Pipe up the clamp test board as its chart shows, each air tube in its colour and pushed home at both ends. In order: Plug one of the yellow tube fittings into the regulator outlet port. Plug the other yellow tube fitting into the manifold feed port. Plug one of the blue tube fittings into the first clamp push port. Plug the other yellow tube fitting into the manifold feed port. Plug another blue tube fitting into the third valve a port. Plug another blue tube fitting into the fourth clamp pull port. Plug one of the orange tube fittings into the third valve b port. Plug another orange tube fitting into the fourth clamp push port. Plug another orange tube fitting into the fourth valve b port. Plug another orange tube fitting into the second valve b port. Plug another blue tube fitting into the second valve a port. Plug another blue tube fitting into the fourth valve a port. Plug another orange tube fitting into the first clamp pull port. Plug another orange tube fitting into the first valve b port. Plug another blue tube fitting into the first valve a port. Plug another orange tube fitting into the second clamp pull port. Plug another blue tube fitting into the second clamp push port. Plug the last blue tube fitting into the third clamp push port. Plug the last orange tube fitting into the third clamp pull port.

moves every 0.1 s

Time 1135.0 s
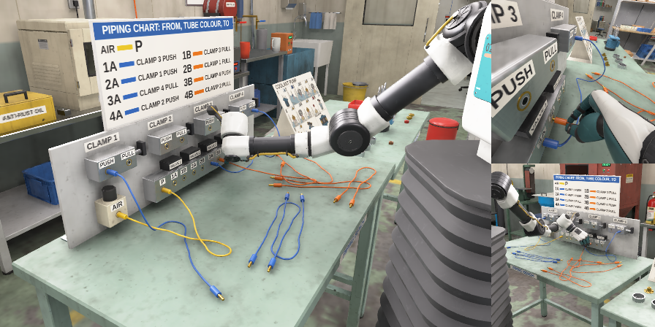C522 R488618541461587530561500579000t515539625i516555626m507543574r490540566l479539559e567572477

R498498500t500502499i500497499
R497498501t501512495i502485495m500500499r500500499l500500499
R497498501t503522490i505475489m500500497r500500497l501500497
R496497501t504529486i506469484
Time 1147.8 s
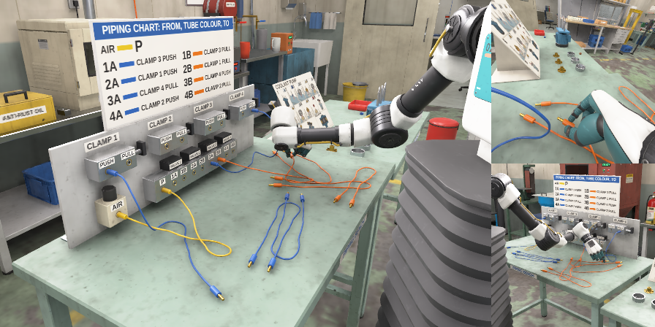C522 R545623571480589542591500543001t516534624i516557625m507544566r490542559l479541553e602577504

R510497516500487501500
R509497517500486500500
R507497518500486500500
R504498518500487500500
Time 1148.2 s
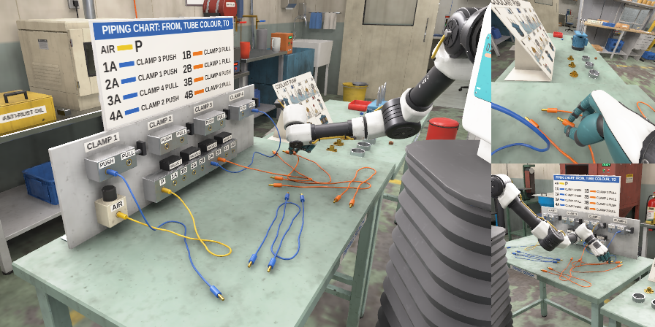C522 R548623579472589537581500559001t516534624i516557625m507544566r490542559l479541553e612573512

R502499518500488500500
R500500519501488500500
R499500519501489500500
R498499519500489500500t502506498i501494498m500500501r500499501
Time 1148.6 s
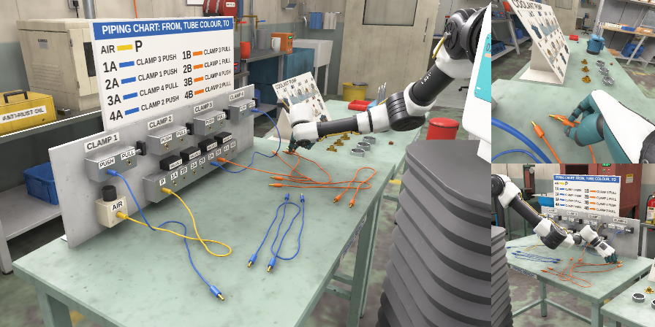C522 R547623587467588533570500572001t516534624i516557625m507544566r490542559l479541553e617569516

R498499517500490501500t502507498i501493498
R498500514500492501500t502506498i501494498
R498501510500494500500t501506498i501493498m500500499r499501499
R498499508500495500500t500504499i501495499
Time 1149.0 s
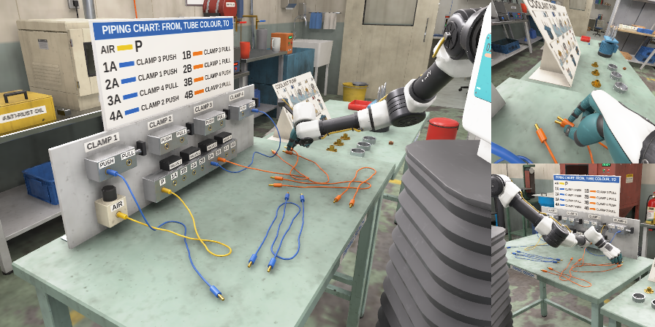C522 R546624592463589528562501579000t517535624i516556625m507544566r490542559l479541553e617566518

hold
Ri501495498m500500501
R500499499t500506499r500499501
hold
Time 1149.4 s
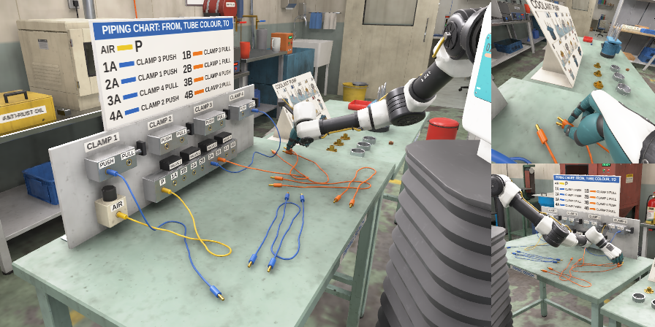C522 R546624593462588528560501580000t517535624i517555625m507544567r490542559l479541553e617566519

Rt498505499
hold
R501499498501502500500l501500501
R500501498500509500500t499500500i500501501m500500502r500500502
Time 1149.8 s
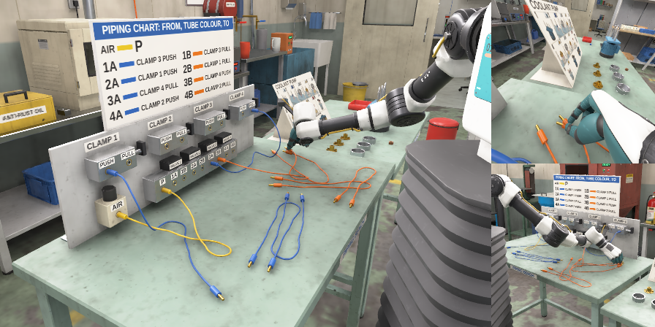C522 R546624593463588529562500578000t516539624i517553624m507544567r490541560l479541554e617566518

R499503498500516500500t499496500i499505501m500498504r500501503l500500502
R497504497500519500500t499494500i499508501m499500503r500500504l501498504
R497505496500520499500t498494501m499500502r500500503
R497503496500519499500i499507501m500500502l500498503
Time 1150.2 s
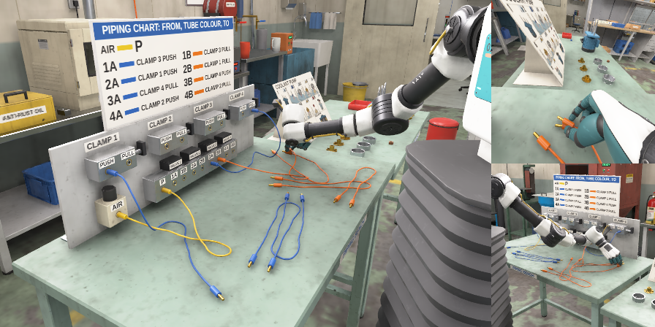C522 R545626593472588537580501560004t515533624i516560625m506544571r490541564l480539558e605570513

R498499497500517500500t499498501i499504501m500500502r500500502l500500502
R500497497500511500500t499500500i500501500m500500502
Rt500501500i500499500m500500502r500499501l500500501
Ri500498500m500500502r500499501
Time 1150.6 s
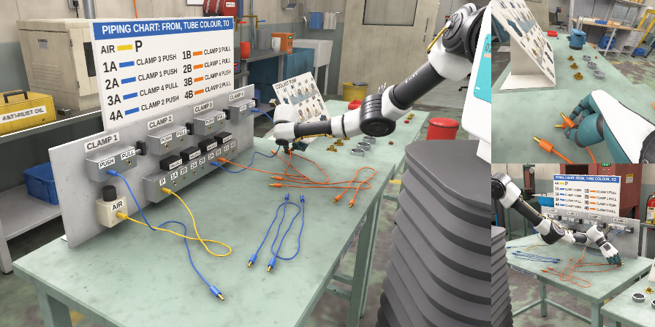C522 R545626593477589540587501549006t515532625i516562626m506543573r490541566l479539559e595570509

hold
hold
R500498499
Rt501501499
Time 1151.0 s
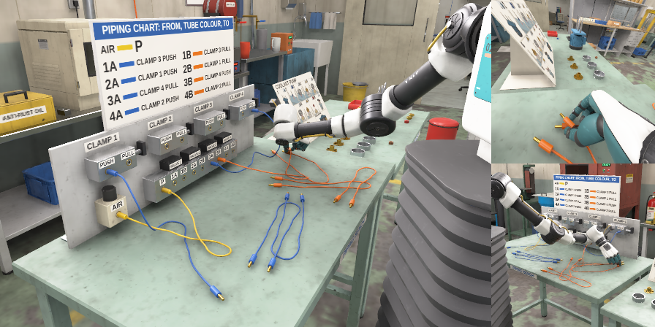C522 R545626593477589540587501549005t515532625i516561626m506544574r490540566l479539560e595570509

hold
Rt501501499i500499499
Rt500501500
Ri500499499
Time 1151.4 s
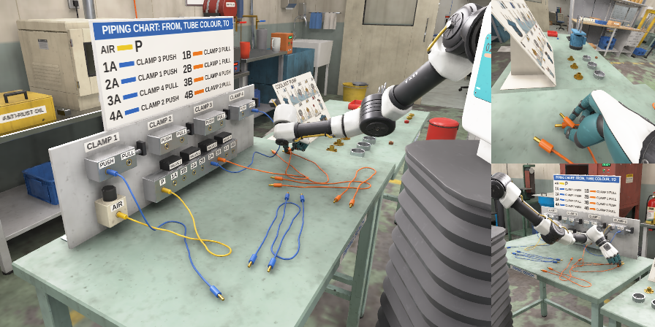C522 R545626593477589540587501549005t515532624i516561625m506544574r490540566l479539560e595570509

Ri500498500
Rt501506498i501494498m500500498r500500499l500501499
Rt501510497i502490497m500500497r500500497l501500497
Rt500508498i501493498m500500497
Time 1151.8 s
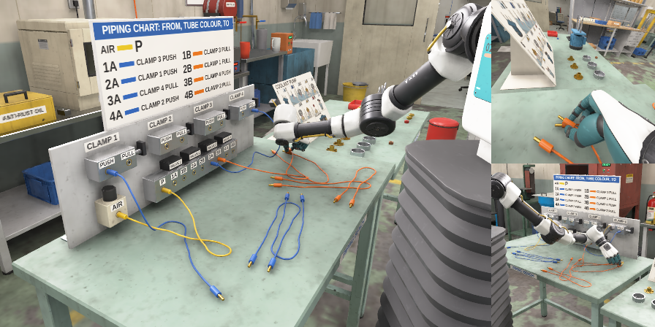C522 R545626593477589540587501549001t516535624i516558624m506544572r490540564l479539558e595570509

Rm500500497r500500497l501500497
Rm500500497r500500497l500500497
Rt501504499m500500497
Rt501502500i500498500m500500497r500500497l500500498
